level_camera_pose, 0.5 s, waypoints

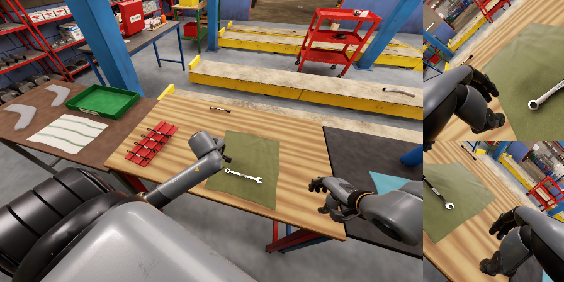R 349 507 184, 0 100 0, 11 0 99, 50, tips 17 13 124, 27 80 125, 6 80 124, -16 80 121. L 27 567 396, 0 100 0, -38 0 -93, 32, tips 17 -23 123, 26 -71 124, 6 -71 124, -13 -40 67. Base. Camera 651, 0 76 65, 100 0 0
R587627296500600500511500599050t500500500i500500500m500500500r500500500 L507642349500600500462500407032t500500500i500500500m500500500r500500500 B500500500

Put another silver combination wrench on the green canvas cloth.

Rt499500500 L467641375500600500459500409032
